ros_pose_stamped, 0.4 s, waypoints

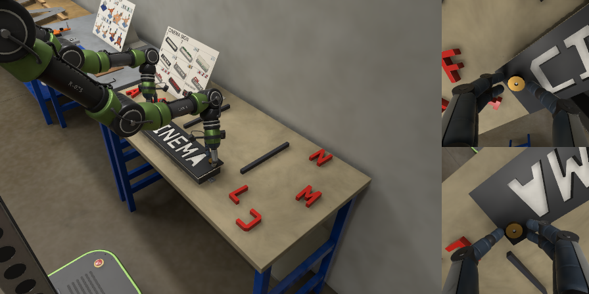R 604 -216 80, 4 9 -100, 47 87 10, 37, tips 0 -28 145, 12 26 146, -12 26 146. L 606 214 79, 5 7 -100, -66 -75 -9, 37, tips 0 27 145, 12 -26 147, -12 -26 147. Base. Camera -8 -993 961, 49 59 -64, 76 -65 0
right_pose: {position: {x: 0.6041, y: -0.2163, z: 0.0801}, orientation: {x: 0.245, y: 0.968, z: 0.048, w: 0.011}}
right_gripper: {position: 0.0368}
right_thumb: {thumb_x: 0.0000, thumb_y: -0.0276, thumb_z: 0.1451}
right_index: {index_x: 0.0115, index_y: 0.0263, index_z: 0.1463}
right_middle: {middle_x: -0.0115, middle_y: 0.0262, middle_z: 0.1462}
left_pose: {position: {x: 0.6064, y: 0.2140, z: 0.0789}, orientation: {x: -0.934, y: 0.354, z: -0.012, w: 0.043}}
left_gripper: {position: 0.0366}
left_thumb: {thumb_x: 0.0000, thumb_y: 0.0275, thumb_z: 0.1452}
left_index: {index_x: 0.0115, index_y: -0.0263, index_z: 0.1466}
left_middle: {middle_x: -0.0115, middle_y: -0.0262, middle_z: 0.1467}
base: {forward: 0.0000, left: 0.0000, turn_left: 0.000}

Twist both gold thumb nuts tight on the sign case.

right_pose: {position: {x: 0.6031, y: -0.2179, z: 0.0800}, orientation: {x: 0.027, y: 0.999, z: 0.042, w: 0.004}}
right_gripper: {position: 0.0377}
right_thumb: {thumb_x: 0.0000, thumb_y: -0.0275, thumb_z: 0.1451}
right_index: {index_x: 0.0115, index_y: 0.0264, index_z: 0.1462}
right_middle: {middle_x: -0.0115, middle_y: 0.0262, middle_z: 0.1461}
left_pose: {position: {x: 0.6063, y: 0.2135, z: 0.0793}, orientation: {x: -0.989, y: -0.143, z: 0.007, w: 0.042}}
left_gripper: {position: 0.0363}
left_thumb: {thumb_x: 0.0000, thumb_y: 0.0277, thumb_z: 0.1452}
left_index: {index_x: 0.0115, index_y: -0.0264, index_z: 0.1465}
left_middle: {middle_x: -0.0115, middle_y: -0.0264, middle_z: 0.1468}
base: {forward: 0.0003, left: 0.0000, turn_left: 0.000}
